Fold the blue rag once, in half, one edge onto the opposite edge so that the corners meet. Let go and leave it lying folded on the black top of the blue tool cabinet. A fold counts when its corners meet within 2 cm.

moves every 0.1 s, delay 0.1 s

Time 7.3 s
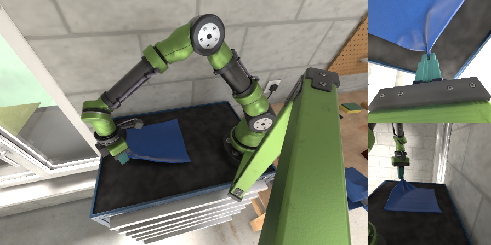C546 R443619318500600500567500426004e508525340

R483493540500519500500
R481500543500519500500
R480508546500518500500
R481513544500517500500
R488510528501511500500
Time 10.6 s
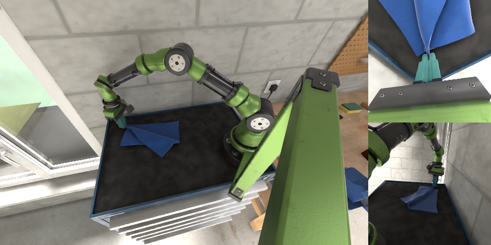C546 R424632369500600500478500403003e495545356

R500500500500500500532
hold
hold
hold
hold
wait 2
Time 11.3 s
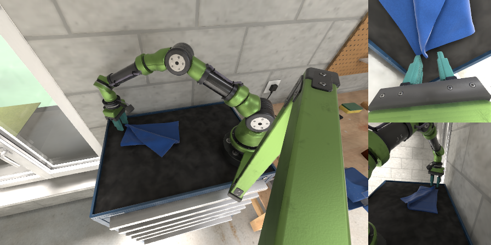C546 R424632369500600500478500403035e495545356

hold
R502495498500499500515
R506486495500498500500
R514480490500489500500
R523479483500476500500
R529483478501468500500
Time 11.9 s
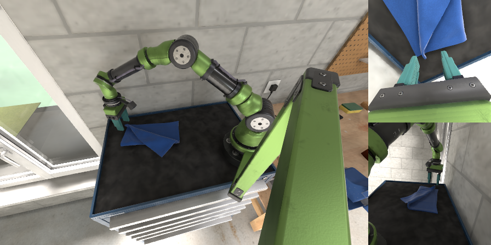C546 R427627367500600500485500401050e498540355

R532487475500465500500
R534491475500465499500
R534494475500465499500
R534497474500465499500
R535499474500465499500
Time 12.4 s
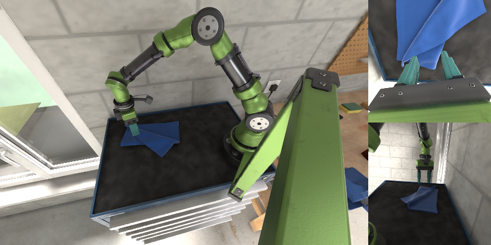C546 R446621352500600500553500415050e512524353

R535501474500465500500
R534504475500465500500
R533507475500465499500
R532511475500465499500
R529516478500467500500
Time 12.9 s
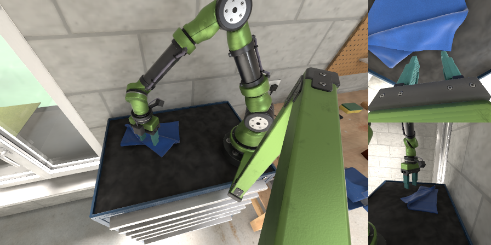C546 R464623338500600500594500466050e523516350

R524521482500470500500
R517523487500475499500
R509523492500482499500
R504520496500490500500
R502515499500496500500
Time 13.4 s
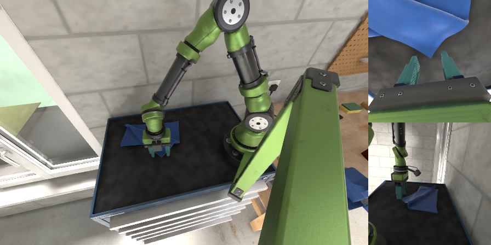C546 R474634331500600500599500512050e522517350

R501509500
hold
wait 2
R499500500500500500460
R499500500500500500460
R500500500500500500460
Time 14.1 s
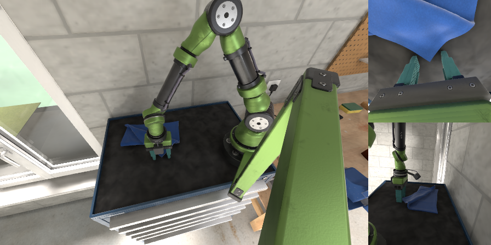C546 R474637331500600500599500514050e519519350

hold
R500500500500500500460
R500500500500500500490
R500500500500500500493
hold
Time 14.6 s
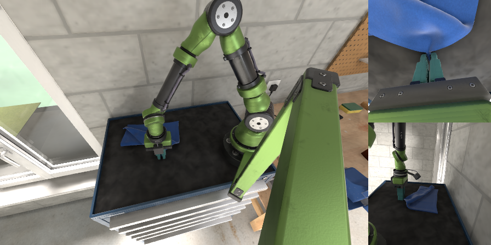C546 R474637331500600500599500514005e518519350

hold
R500500500500500500491
R500500500500500500491
R500500500500500500495
hold
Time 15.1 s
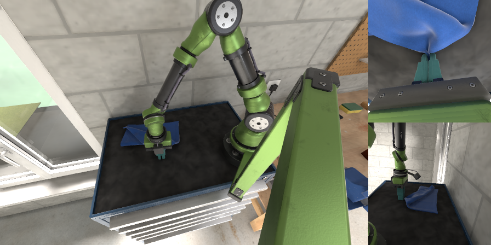C546 R474637331500600500599500514005e518519350

hold
hold
hold
hold
hold
R497491503500505500500
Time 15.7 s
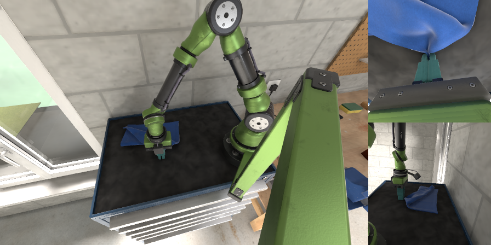C546 R474637331500600500599500514004e518519350

R491474507500512500500
R486465511499517500500
R484468515499519500500
R485474518500519500500
R487479521500519500500
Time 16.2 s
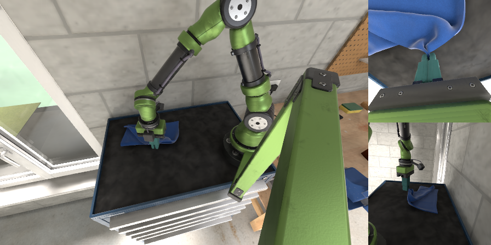C546 R468624337500600500599500487004e525515351

R491484524500519500500
R496489527500519500500
R501494529500519500500
R507498532501519500500
R513503532501517500500
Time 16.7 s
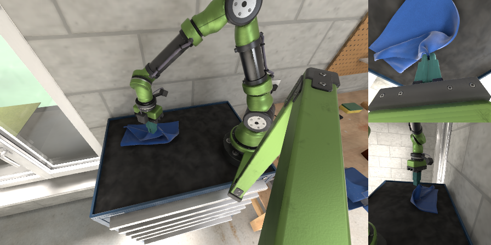C546 R466617351500600500589500454004e528514352

R518508532500514500500
R521513532500509499500
R523517530500504500500
R523522527
R522528523
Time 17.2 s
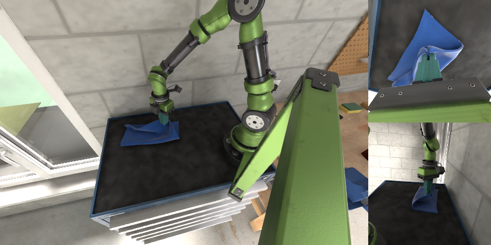C546 R476624368500600500579500438004e532513356

R517525516
R508513507
R502503502
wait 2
R500500500500500500536
hold
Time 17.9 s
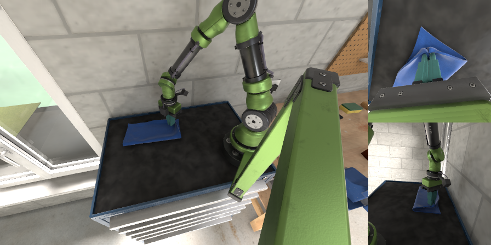C546 R482632373500600500579500439004e531515360

hold
hold
hold
hold
hold
hold
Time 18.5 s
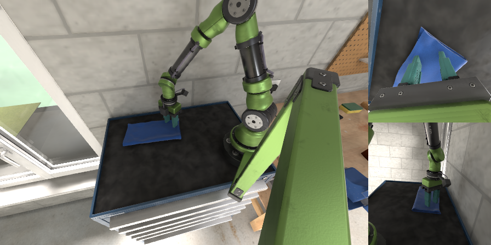C546 R482632373500600500579500439040e531515360

R504496505500504500460
R511488514500509500500
R516489521500512500500
R517500523500514500500
R514511519500511499500
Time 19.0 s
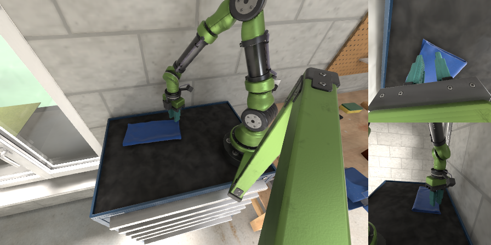C546 R487628380499600500570500428019e535513360

R509518512500505499500
R504518505
R501513501
R500507500
hold
